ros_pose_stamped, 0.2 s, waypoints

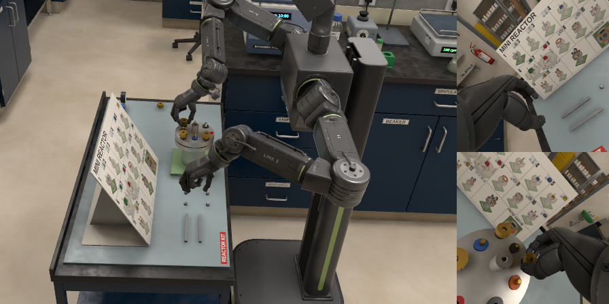R 451 -34 167, -1 0 -100, 98 18 -1, 17, tips 16 23 104, 20 52 105, 5 54 105, -8 36 47, -18 35 43. L 408 372 206, 0 0 -100, -100 0 0, 33, tips 12 -17 104, 20 -62 106, 5 -62 105, -8 -34 55, -18 -33 50. Base. Camera 452 1534 1146, -8 -82 -57, -100 4 8
right_pose: {position: {x: 0.4514, y: -0.0337, z: 0.1670}, orientation: {x: -0.642, y: -0.767, z: 0.002, w: 0.002}}
right_gripper: {position: 0.0169}
right_thumb: {thumb_x: 0.0157, thumb_y: 0.0235, thumb_z: 0.1043}
right_index: {index_x: 0.0201, index_y: 0.0520, index_z: 0.1051}
right_middle: {middle_x: 0.0046, middle_y: 0.0541, middle_z: 0.1047}
right_ring: {ring_x: -0.0083, ring_y: 0.0358, ring_z: 0.0468}
right_little: {little_x: -0.0181, little_y: 0.0349, little_z: 0.0425}
left_pose: {position: {x: 0.4082, y: 0.3718, z: 0.2064}, orientation: {x: -0.707, y: 0.707, z: 0.001, w: 0.001}}
left_gripper: {position: 0.0326}
left_thumb: {thumb_x: 0.0123, thumb_y: -0.0167, thumb_z: 0.1042}
left_index: {index_x: 0.0202, index_y: -0.0617, index_z: 0.1057}
left_middle: {middle_x: 0.0049, middle_y: -0.0620, middle_z: 0.1054}
left_ring: {ring_x: -0.0085, ring_y: -0.0336, ring_z: 0.0553}
left_little: {little_x: -0.0181, little_y: -0.0326, little_z: 0.0498}
base: {forward: 0.0000, left: 0.0000, turn_left: 0.000}

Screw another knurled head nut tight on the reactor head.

right_pose: {position: {x: 0.4522, y: -0.0345, z: 0.1674}, orientation: {x: -0.838, y: -0.546, z: 0.002, w: -0.002}}
right_gripper: {position: 0.0020}
right_thumb: {thumb_x: 0.0158, thumb_y: 0.0389, thumb_z: 0.0992}
right_index: {index_x: 0.0185, index_y: 0.0433, index_z: 0.1023}
right_middle: {middle_x: 0.0044, middle_y: 0.0441, middle_z: 0.1010}
right_ring: {ring_x: -0.0084, ring_y: 0.0352, ring_z: 0.0474}
right_little: {little_x: -0.0178, little_y: 0.0349, little_z: 0.0425}
left_pose: {position: {x: 0.4082, y: 0.3717, z: 0.2063}, orientation: {x: -0.707, y: 0.707, z: 0.000, w: 0.000}}
left_gripper: {position: 0.0323}
left_thumb: {thumb_x: 0.0124, thumb_y: -0.0163, thumb_z: 0.1042}
left_index: {index_x: 0.0201, index_y: -0.0618, index_z: 0.1057}
left_middle: {middle_x: 0.0049, middle_y: -0.0621, middle_z: 0.1053}
left_little: {little_x: -0.0180, little_y: -0.0325, little_z: 0.0498}
base: {forward: 0.0000, left: -0.0001, turn_left: 0.000}
